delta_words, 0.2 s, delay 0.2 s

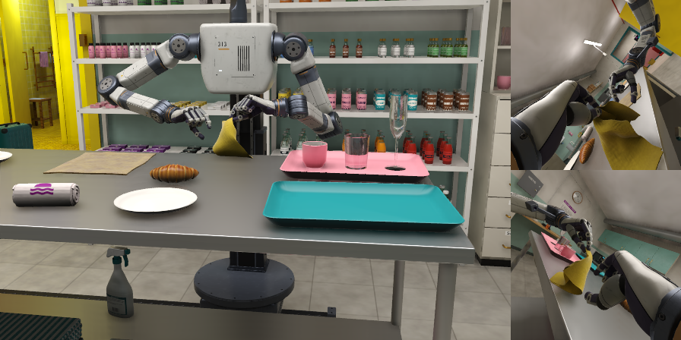R -180 302 1815, 56 67 -49, 50 -74 -44, 25, tips 15 19 124, 15 75 126, 7 43 74, -10 41 66, -22 39 59. L -70 258 1785, -76 59 -27, 63 77 -11, 0, tips 16 -50 123, 15 -63 124, 7 -45 62, -10 -43 56, -22 -41 51. Base. Camera 1288, 0 24 97, 100 1 0

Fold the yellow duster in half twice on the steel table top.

R right 0 open 1t500500500i500500500m500500500r500500500l500500500 L left 1 up 11 near 9 tipaway 3 ccw 3 tipright 1t504470482i505529486m500500501r499500500l501501501 B500500500
